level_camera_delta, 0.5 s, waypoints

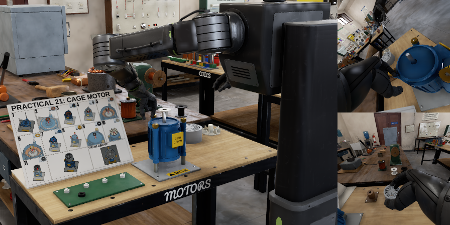R 200 390 1750, -68 71 -19, -28 0 96, 35, tips 13 15 104, 20 63 105, 5 63 105, -8 34 56, -18 33 50. L -79 459 1586, -1 100 0, -68 0 -73, 17, tips 12 -16 104, 13 -57 105, 6 -36 62, -8 -34 56, -18 -33 50. Base. Camera 1412, 0 27 96, 100 1 0

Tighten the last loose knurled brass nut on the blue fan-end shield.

R499500500500500500501t500500500i501500500m500499500r500500500l501500499 L494502515500500500502t500500500i499493501m500499500r500499499l501500500 B500500500
